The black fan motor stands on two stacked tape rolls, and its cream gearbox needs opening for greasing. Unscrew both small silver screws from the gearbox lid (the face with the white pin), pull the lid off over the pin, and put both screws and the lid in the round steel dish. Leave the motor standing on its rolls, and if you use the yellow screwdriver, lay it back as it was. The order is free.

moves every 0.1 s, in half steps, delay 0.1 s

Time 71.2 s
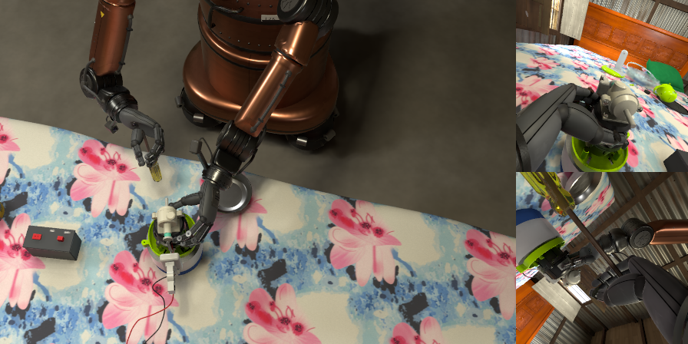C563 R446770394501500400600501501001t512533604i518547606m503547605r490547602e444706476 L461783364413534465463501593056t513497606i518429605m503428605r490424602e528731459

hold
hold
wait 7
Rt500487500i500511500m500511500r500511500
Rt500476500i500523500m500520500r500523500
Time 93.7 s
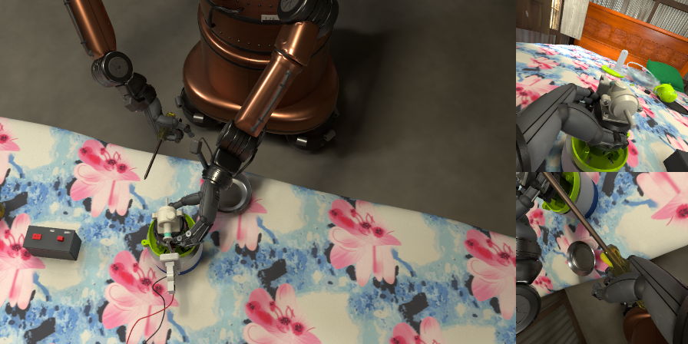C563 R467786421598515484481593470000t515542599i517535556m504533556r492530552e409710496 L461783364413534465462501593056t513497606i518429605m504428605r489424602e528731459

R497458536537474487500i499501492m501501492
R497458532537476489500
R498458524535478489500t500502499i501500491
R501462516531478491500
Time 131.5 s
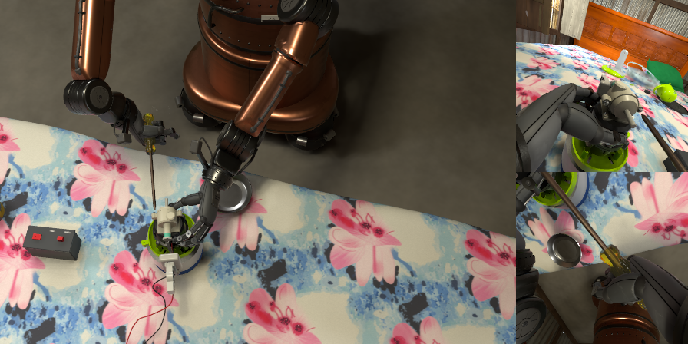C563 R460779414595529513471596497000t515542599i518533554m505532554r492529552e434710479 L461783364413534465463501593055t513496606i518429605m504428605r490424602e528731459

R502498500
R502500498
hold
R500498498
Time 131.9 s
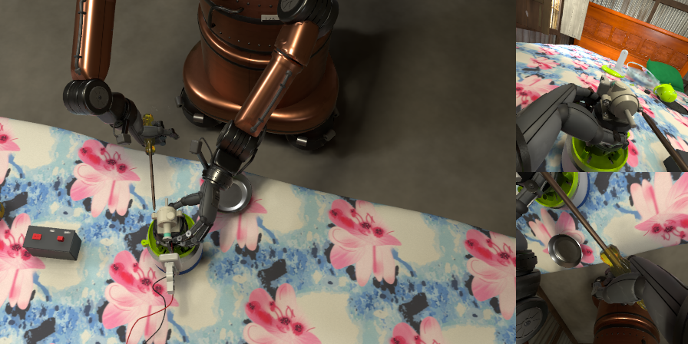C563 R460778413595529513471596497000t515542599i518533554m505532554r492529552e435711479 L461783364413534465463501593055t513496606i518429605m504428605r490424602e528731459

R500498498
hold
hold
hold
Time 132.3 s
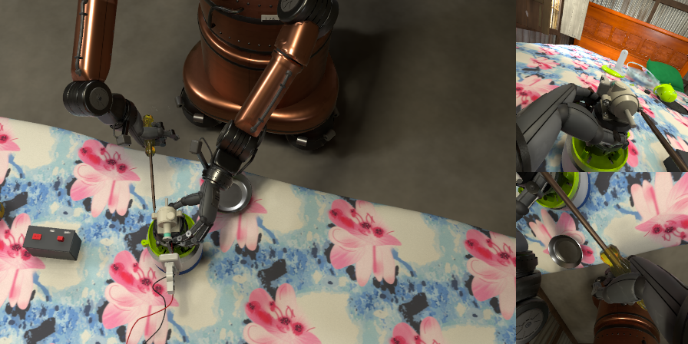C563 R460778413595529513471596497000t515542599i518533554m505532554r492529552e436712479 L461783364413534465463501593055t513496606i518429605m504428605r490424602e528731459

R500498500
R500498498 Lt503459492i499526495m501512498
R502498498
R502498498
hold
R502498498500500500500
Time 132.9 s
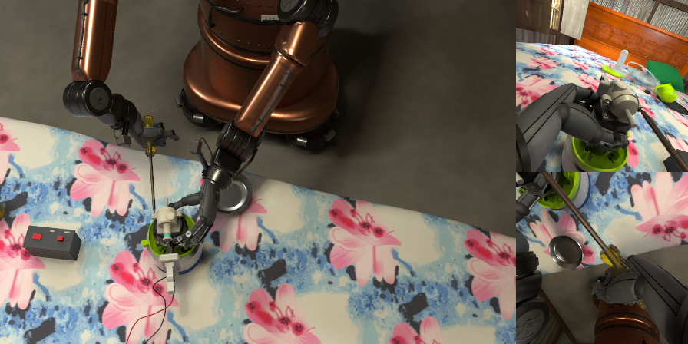C563 R460778412595529513471596497000t515542599i518533554m505532554r492529552e436712479 L461783364413534464462501593055t513496606i518428605m504428605r490424602e528731459

hold
hold
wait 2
R502498498
hold
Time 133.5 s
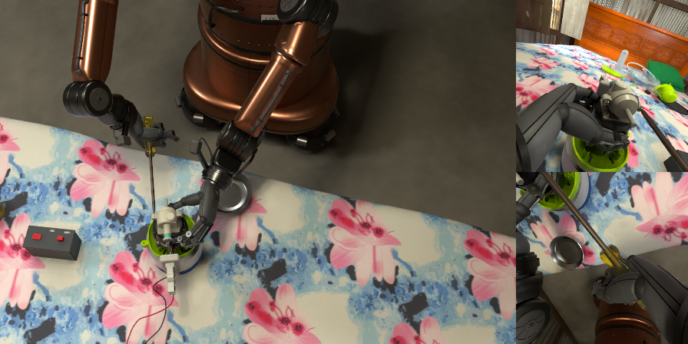C563 R460778412595529513471596497000t515542599i518533554m505532554r492529552e436713479 L461783364413534464462501593055t514496606i518428605m504428605r490424602e528731459

hold
R502502498499500508500
R498508498498498524500
R498510498497498534500
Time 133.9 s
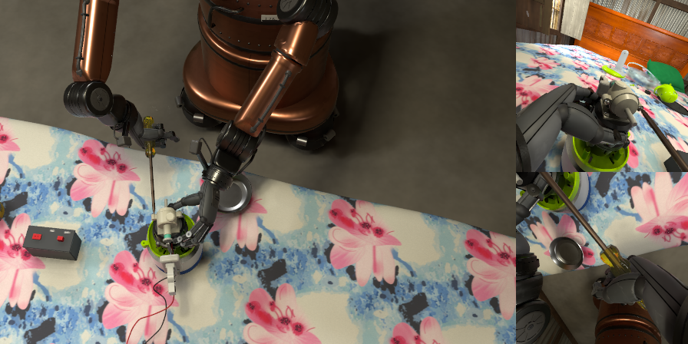C563 R460779412594531512469595497000t515542599i518533554m505532554r492529552e436712479 L461783364413534464462501593055t514496606i518428605m504428605r490424602e528731459

R496510498497498538500
R494508499500498540500
R494508497500498540500
R496508496499498530500 Lt500459492i499527495
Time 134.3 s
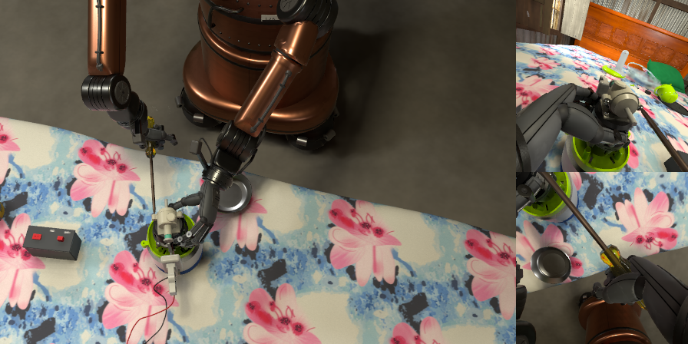C563 R459782411582556512445583495000t515542599i518533554m505532554r492529552e440700478 L461783364413534464462501592055t515496606i517428605m504428605r490424602e528731459

R498504498499498516500
hold
hold
hold
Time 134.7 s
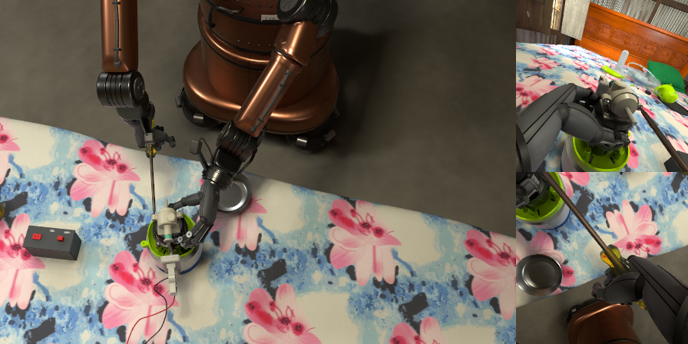C563 R458784411574566511434575493000t515542599i518533554m505532554r492530553e443696477 L461783364413534464462501592055t515496606i517428605m504428605r490424602e528731459

R498500498503498508500 Lt499460492m500513498
R494506497500498522500
R494508497499498532500
R492504499501498534500
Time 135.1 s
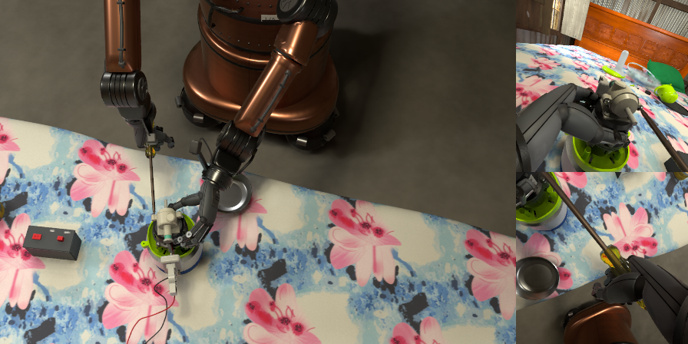C563 R457785411569572510429570492000t515542599i518533554m505532554r492530553e446695476 L461783363413534464462501592055t514496606i517428605m504428605r490424602e528731459

R494504497501500534500
R493508495499500534500 Lt498460492i500527495
R494504497501498528500
hold
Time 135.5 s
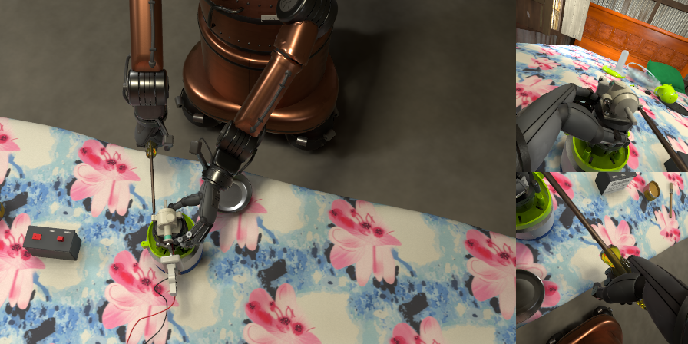C563 R454787411549587508414550491000t515542599i518533554m505532554r492530553e455692475 L461783363413534464462501592055t514496606i517428605m504428605r489424602e527731459

hold
hold
hold
R501498510502500500500
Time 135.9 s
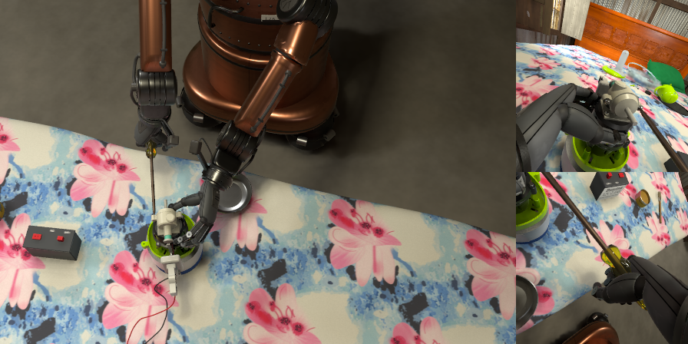C563 R453787411544589508411545490000t515542599i518533554m505532554r492530553e458691475 L461783363413534464462501592055t514496606i517428605m504428605r489424602e527731459

R502498520504500498500
R505498516506498479500
R511494507506498457500
R512490501505500447500
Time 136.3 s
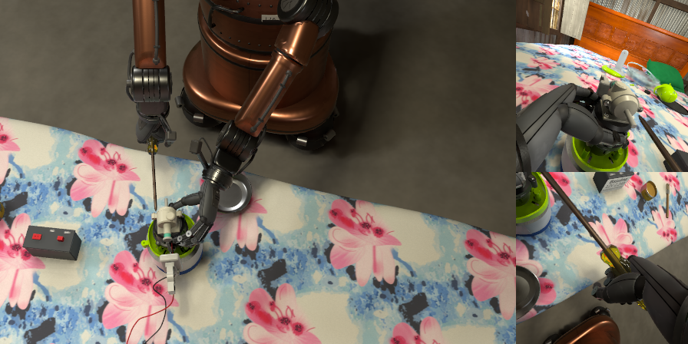C563 R455786413554584510417554491000t515542599i518533554m505532554r492530553e455689476 L461783364413534464462501593055t512496606i517428605m504428605r490424602e528731459

R514484501505500445500
R512484501505500445500
R510486501503500446500
R508484501503500446500
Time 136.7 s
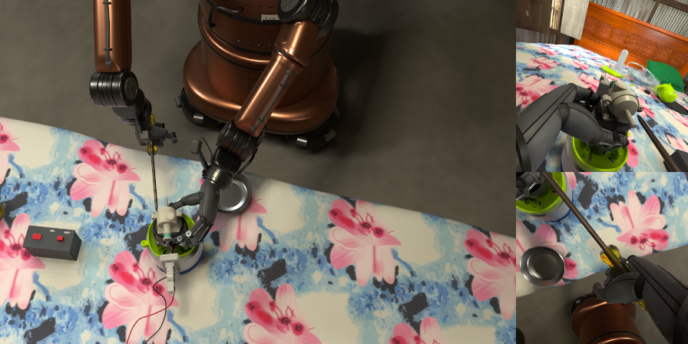C563 R459783414582555513445583494000t515542599i518533554m505532554r492530553e440697478 L461783364413534465462501593055t512496606i517428605m504428605r490424602e528731459

R506482501504500449500
R506490499501502468500
hold
hold
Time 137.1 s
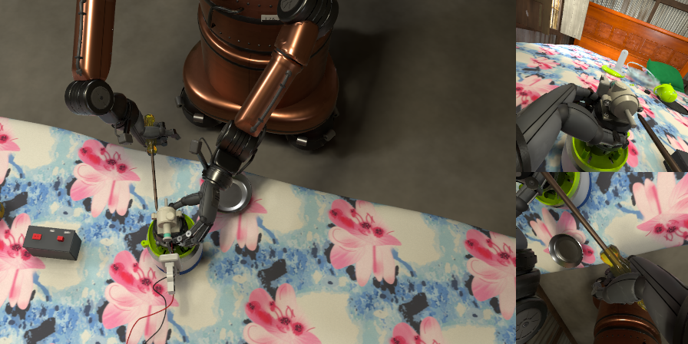C563 R461779413595528513472596496000t515542599i518533554m505531554r492530553e434710479 L461783364413534465462501593055t512496606i517428605m504428605r490424602e528731459

hold
R496496500
R494492501
Lt502459492
hold
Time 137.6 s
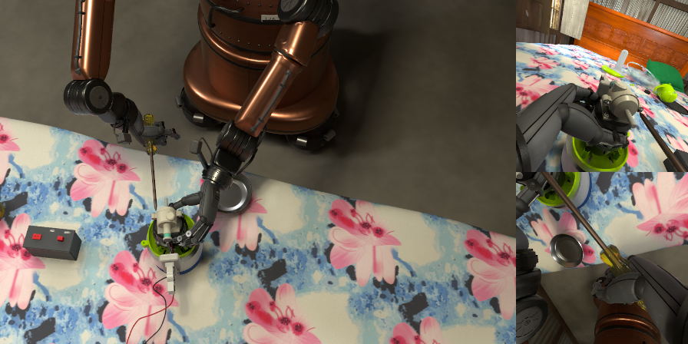C563 R460778413595528513472596496000t515542599i518533554m505531554r492530553e434710480 L461783364413534465462501593055t512496606i517428605m504428605r490424602e528731459

hold
hold
R500500496
hold
R500500498
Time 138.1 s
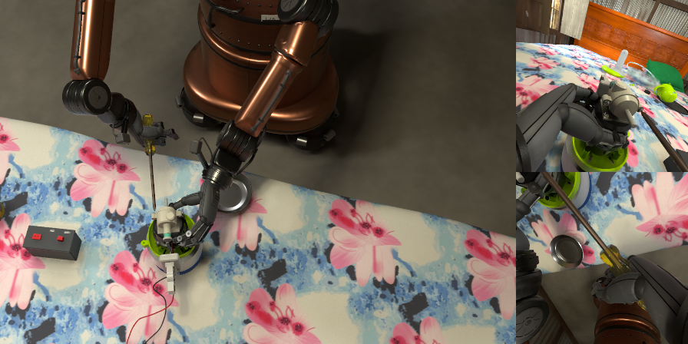C563 R460778413595528513472596496000t515542599i518533554m505531554r492530553e435711479 L461783364413534465462501593055t512496606i517428605m504428605r490424602e528731459

R500498498
R502498498
R502498498
R500498496
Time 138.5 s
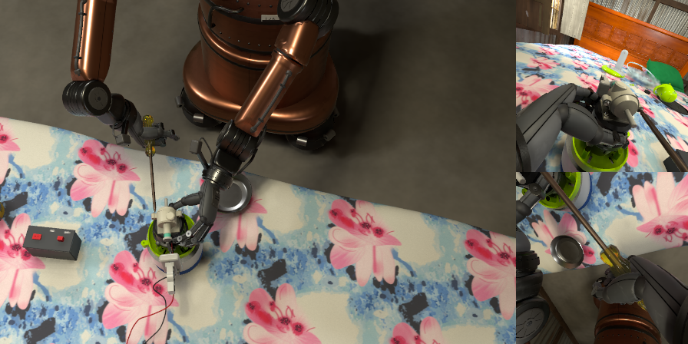C563 R460778412595528513472596496000t515542599i518533554m505531554r492530553e435712479 L461783364413534465462501593055t512496606i517428605m504428605r490424602e528731459

R496498496501498508500 Lt503459492r500506500
R496506498498498522500
R500510496497500532500
R498510496497500534500
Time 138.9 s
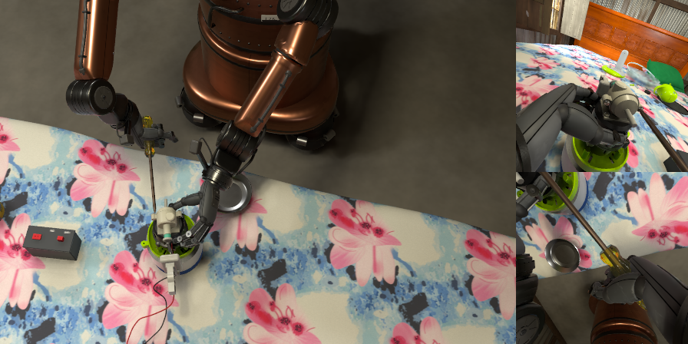C563 R459780412591538513462592495000t515542599i518533554m505531554r492530553e436709479 L461783364413534464462501593055t512496606i517428605m504428605r489424602e528731459

R494508499497498536500
R492508499497498536500
R492510497497498536500
R490510497497498536500
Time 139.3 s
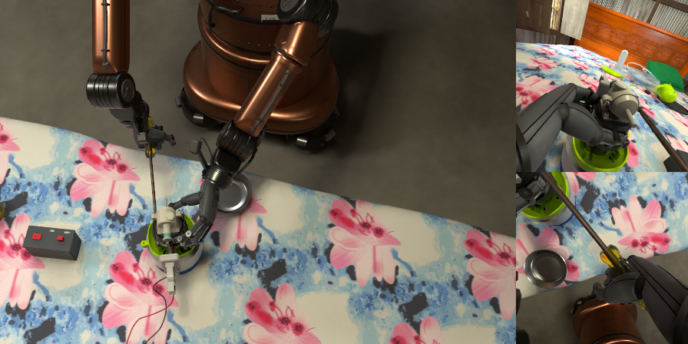C563 R457783411578561512439579492000t515542599i518533554m505531554r492530553e440699477 L461783364413534464462501593055t512496606i517428605m504428605r489424602e528731459

R492508497497500536500
R492508497497500536500
R488504497499498536500
R488504497499498536500
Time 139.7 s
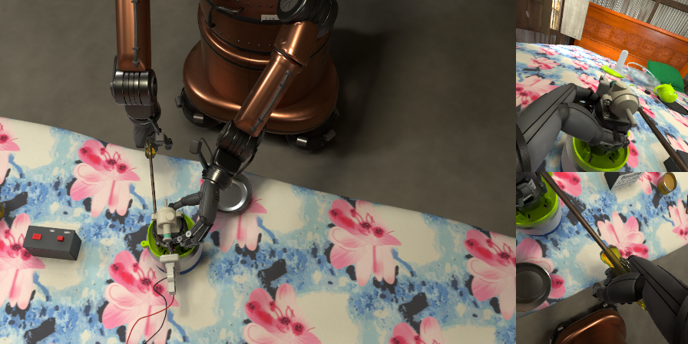C563 R455786411559580510420560489000t515542599i518533554m505531554r492530553e449693476 L461783364413534464462501593055t513496606i517428605m504428605r489424602e528731459

R492502497501500528500
hold
Ri500503499m499503500
Ri500505500m499505501
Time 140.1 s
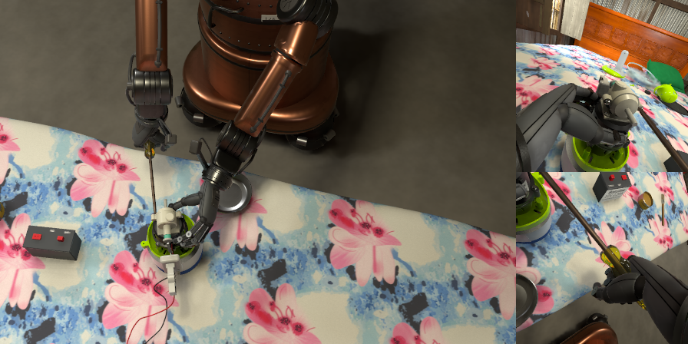C563 R452786410546589509412546488000t515541599i518533554m505531554r492530553e457691475 L461783364413534464462501593055t513496606i517428605m504428605r489424602e527731459

Ri499506500m499506501
R501498508502500500500i499505500m499506500
R500500522i499504497m499504497
R502500524505500488500i500502495m500502494
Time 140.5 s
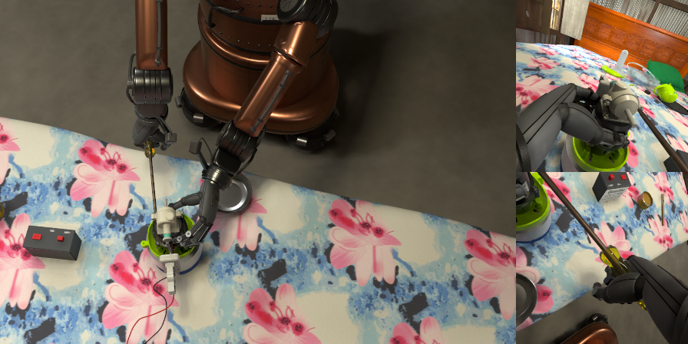C563 R452786411545589508412546487000t515542599i516536557m504536557r492531554e457690475 L461783364413534464462501593055t512496606i517428605m504428605r489424602e528731459

R511498513505502467500
R512492505506502453500
R514488501505502447500i502499495m501497496
R514488499503502446500i503499494m502496495 Lt504459492i500527495m499513497
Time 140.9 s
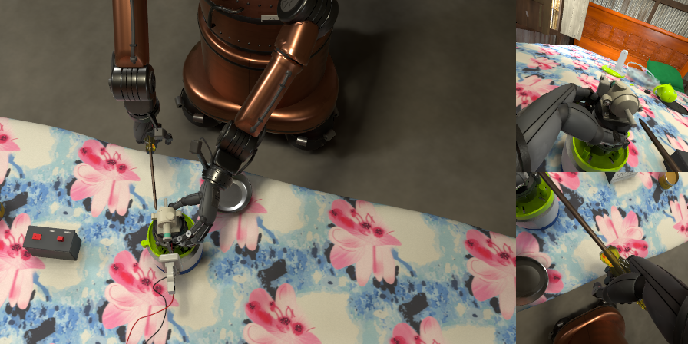C563 R455785414567574511427568491000t515542599i516536556m504535556r492531554e448690477 L461783364413534464462501593055t512496606i517428605m504428605r489424602e528731459

R512486501503502446500i504500492m502496494
R510484501503502447500i503500492m502498493
R508480501505502447500i501501492m501501493
R506484501504502459500i499502493m499503494
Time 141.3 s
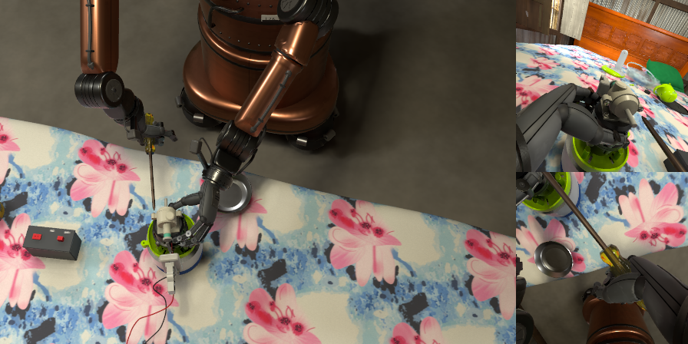C563 R459781414590541512460591494000t515542599i519533554m506531554r492530553e435701479 L461783364413535465463501593055t513496606i518428606m503428605r489424602e528731459

R504494500500502480500
hold
hold
R502496498
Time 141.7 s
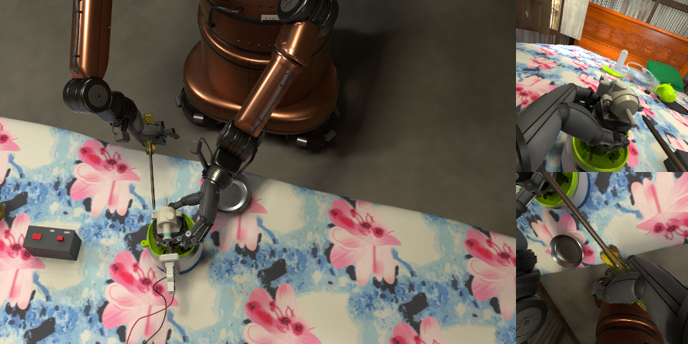C563 R460779414595528511473596496000t515542599i518533554m505532554r492530553e433709480 L461783364413534465463501593055t513496606i518428606m503428605r489424602e528731459

R504494498
R504494498
hold
hold
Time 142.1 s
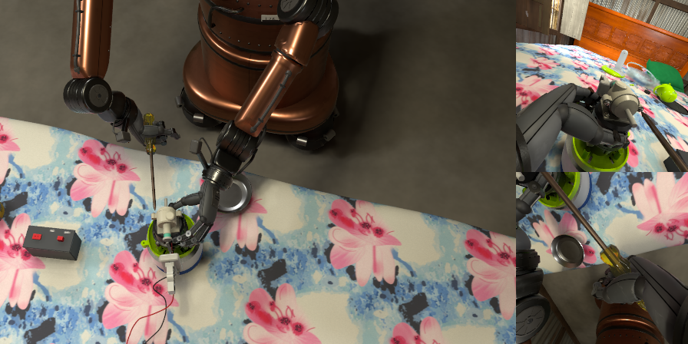C563 R461778413595528511473596496000t515542599i518533554m505532554r492530553e433709480 L461783364413534465463501593055t513496606i518428606m503428605r489424602e528731459

hold
R498500500
R498500498
R498500496
hold
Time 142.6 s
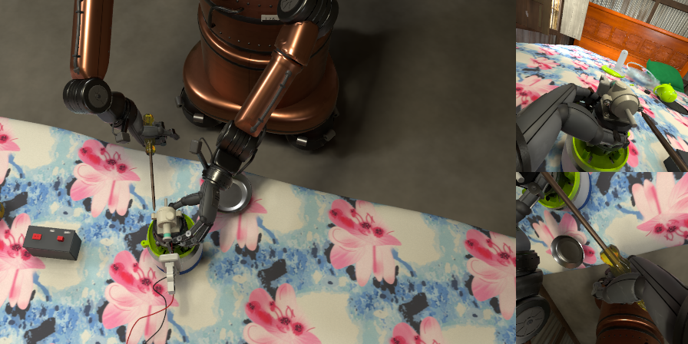C563 R460778413595528511473596496000t515542599i518533554m505532554r492530553e434709480 L461783364413534465463501593055t513496606i518428606m503428605r489424602e528731459

R500500498
R500498498
R502498498
R502498496
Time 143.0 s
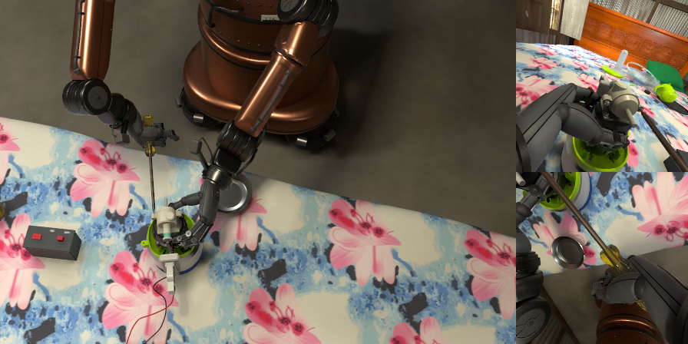C563 R460778412595528511473596496000t515542599i518533554m505532554r492530553e434711479 L461783364413534465463501593055t513496606i518428606m503428605r489424602e528731459

hold
hold
hold
R500498498
hold
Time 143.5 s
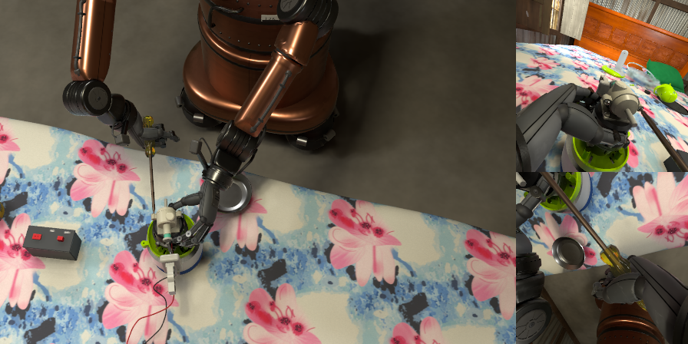C563 R460778412595528511473596496000t515542599i518533554m505532554r492530553e435711479 L461783364413534464462501593055t513496606i518428606m503428605r489424602e528731459

hold
hold
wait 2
R502498498
hold
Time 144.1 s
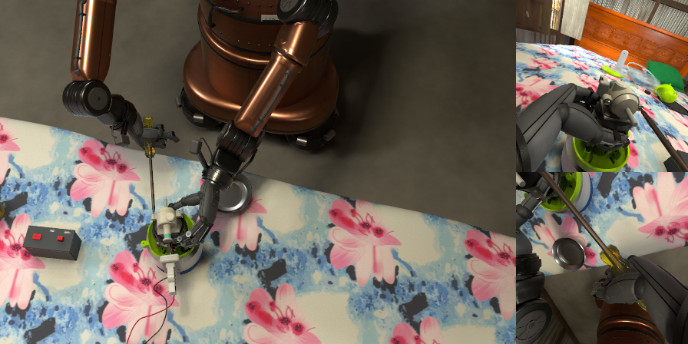C563 R460779411595528511473596495000t515542599i518533554m505532554r492530553e435712479 L461783364413534464462501593055t514496606i518428606m503428605r489424602e528731459

R498500498501498508500
R496506498498498524500
R496510498497498534500
R496508498499498538500
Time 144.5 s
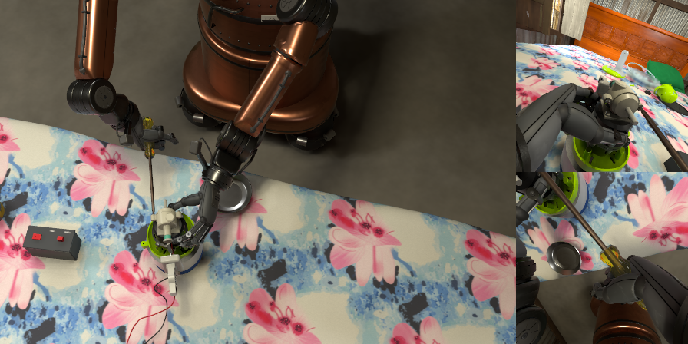C563 R459780411592539511462592494000t515542599i518533554m505532554r492530553e436709479 L461783364413534464462501592055t514496606i518428606m503428605r489425602e528731459

R494508497499498538500
R494510497497498538500
R494508499499498530500
R498500498
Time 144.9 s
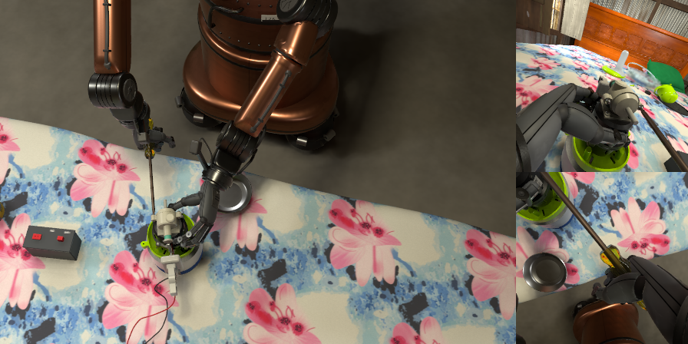C563 R457784411578562510438578491000t515541599i518533554m505532554r492530553e441698477 L461783363413534464462501592055t515496606i518428606m503428605r489425602e527731459

R502498498502500504500 Lt500459492r500506500
R502498498502500502500
hold
R498498498503498508500
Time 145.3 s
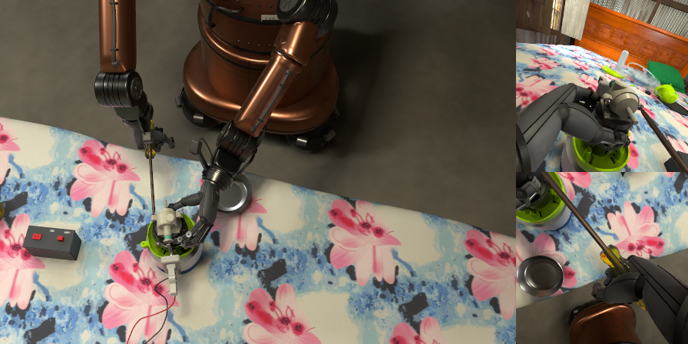C563 R457784411575565509435576491000t515541599i518533554m505532554r492530553e443696477 L461783363413534464462501592055t514496606i518428606m503428605r489425602e527731459

R494504497500498522500
R492508497499498530500
R494504497501500534500
R494504497501500534500 Lt499459492m501513498r501506500
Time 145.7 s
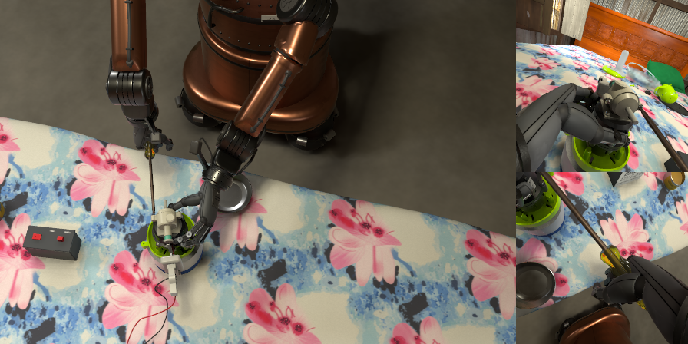C563 R455786410563577508424564489000t515541599i518533554m505532554r492530553e447694476 L461783363413534464462501592055t514496606i518428606m503428605r489425602e527731459

R490506497499498534500
R492504497500498526500i500503499m500503500
R498498496503500514500i499505499m500505500
Ri499505500m499506501
